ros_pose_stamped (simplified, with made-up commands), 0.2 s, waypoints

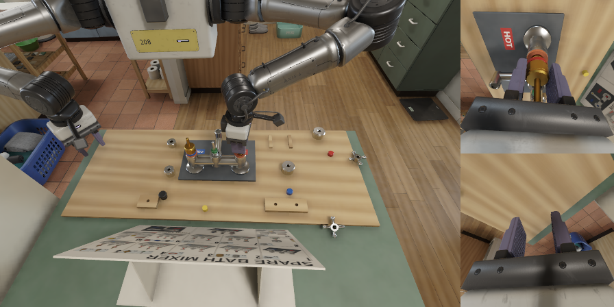R 417 -177 1019, 0 0 -100, 76 -65 0, 40. L 386 241 984, 0 0 -100, 98 -18 0, 31. Base. Camera 816 253 1485, -62 -6 -78, -4 100 -5
right_pose: {position: {x: 0.4167, y: -0.1769, z: 1.0191}, orientation: {x: -0.908, y: -0.418, z: 0.001, w: 0.001}}
right_gripper: {position: 0.0398}
left_pose: {position: {x: 0.3856, y: 0.2414, z: 0.9841}, orientation: {x: -0.768, y: -0.641, z: -0.001, w: 0.001}}
left_gripper: {position: 0.0312}
base: {forward: 0.0000, left: 0.0000, turn_left: 0.000}

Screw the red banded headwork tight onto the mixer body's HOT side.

left_pose: {position: {x: 0.3856, y: 0.2414, z: 0.9815}, orientation: {x: -0.768, y: -0.641, z: -0.001, w: 0.001}}
left_gripper: {position: 0.0268}
base: {forward: -0.0001, left: 0.0000, turn_left: 0.000}
